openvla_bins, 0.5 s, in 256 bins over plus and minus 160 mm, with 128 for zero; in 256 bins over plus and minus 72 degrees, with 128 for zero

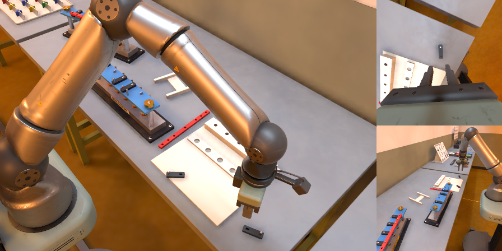R 142 185 764, 1 69 73, -40 67 -63, 30. Camera 782, -1 -70 -72

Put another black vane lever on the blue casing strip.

135 156 145 127 129 130 70
